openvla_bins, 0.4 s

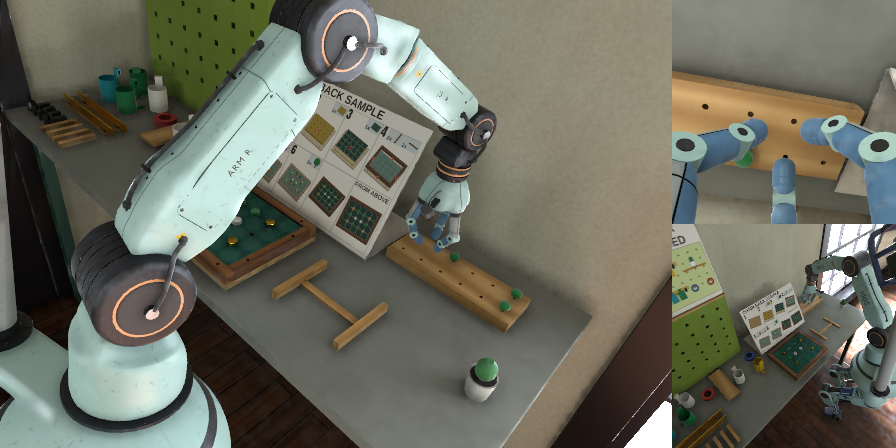R 191 29 984, -12 80 59, -46 -57 68, 28, tips 0 -22 147, 19 11 147, -18 11 146. Base. Camera 678, 12 -80 -59

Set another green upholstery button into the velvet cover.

171 138 156 128 129 129 50 128 128 128 128 128 128 128 128 128 128 128 128
